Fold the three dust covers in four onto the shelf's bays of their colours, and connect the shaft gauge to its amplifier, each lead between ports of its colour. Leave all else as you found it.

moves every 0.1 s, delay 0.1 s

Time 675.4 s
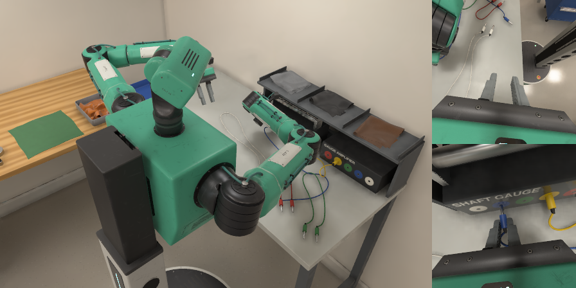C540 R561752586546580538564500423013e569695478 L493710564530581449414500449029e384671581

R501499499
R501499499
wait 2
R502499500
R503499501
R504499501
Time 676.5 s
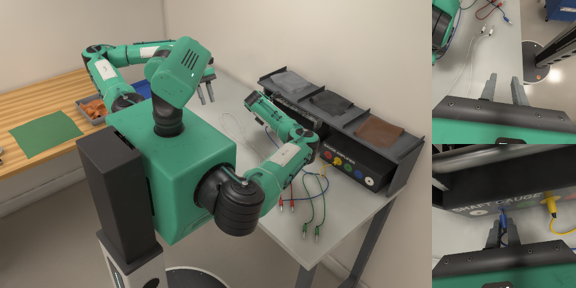C540 R562752587546580538564500423013e568695478 L493710564530581449414500449029e384671581

R504500502
R505500502500500500500
R506500503499500501500
R506500502500499500500
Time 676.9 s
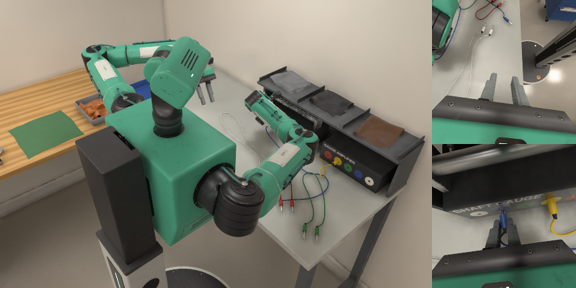C540 R563752588545581537564500423013e568695479 L493709564530581449414500449029e384671581

R506500502502497498500
R506501502503498496500
R506501502504499496500
R506501502504501496500
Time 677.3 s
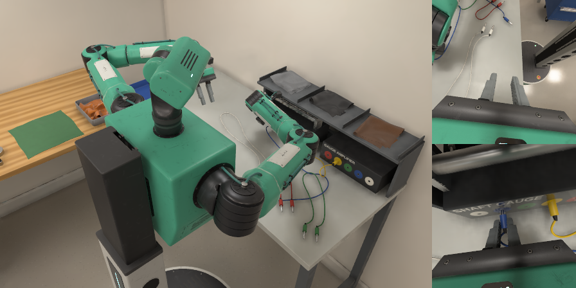C540 R563752588545581539565500424013e568695478 L493709564530581449414500449029e385671581

R506501502503502497500
R506501503501503498500
R506501503500504500500
R506500503499503501500e492498506
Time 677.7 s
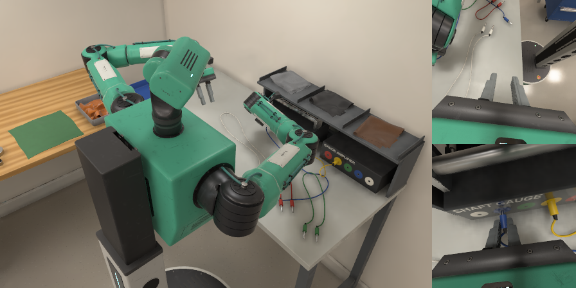C540 R563752588548578539563500423013e568695479 L492709564530581449414500449029e385671581

R506500503499501502500e496496503
R506500503500499502500
R507500502500497501500
R507500502501497500500
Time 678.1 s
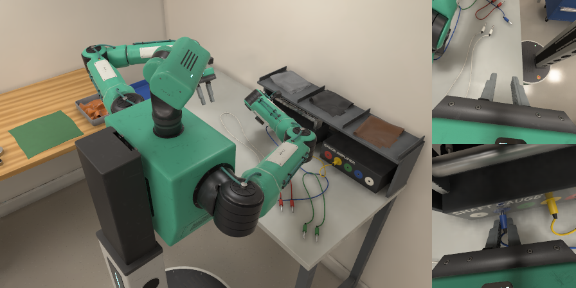C540 R563752588546581536562500422013e567694480 L493710564530581449414500449029e385671581

R507501502502497498500
R507501502503498496500
R506501502504499495500
R506501503504501496500
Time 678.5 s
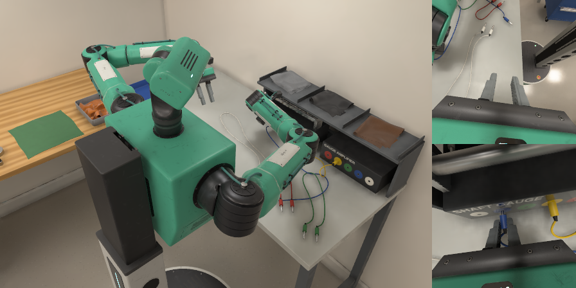C540 R563752588545581538565500424013e568694479 L493709564530581449414500449029e385671581

R506501503503502497500
R506501503502503498500
R506501503500504499500
R506500503499503501500
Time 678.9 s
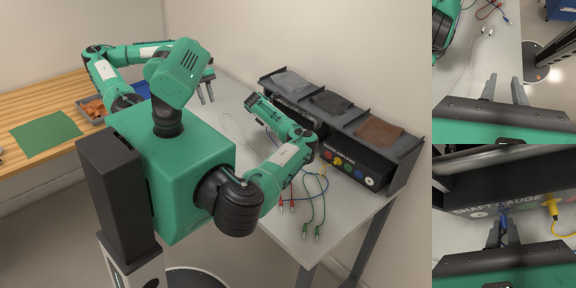C540 R563752588548578539563500423013e568695479 L493709564530581449414500449029e385671581

R506500503499501502500
R506500503501499501500
R507501502502498499500
R507501502502498498500
